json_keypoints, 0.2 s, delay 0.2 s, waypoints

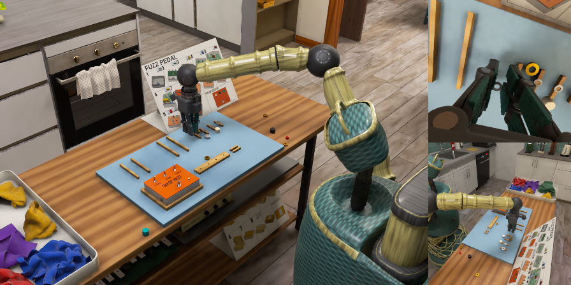R 798 -4 70, 0 0 -100, 4 -100 0, 15. Base. Camera -418 999 1080, 60 -56 -57, -68 -73 0
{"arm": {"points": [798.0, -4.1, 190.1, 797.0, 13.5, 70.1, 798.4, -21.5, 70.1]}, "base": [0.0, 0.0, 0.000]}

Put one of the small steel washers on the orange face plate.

{"arm": {"points": [742.5, 108.2, 209.0, 741.4, 123.0, 89.0, 742.5, 93.0, 89.1]}, "base": [0.1, 0.0, -0.001]}
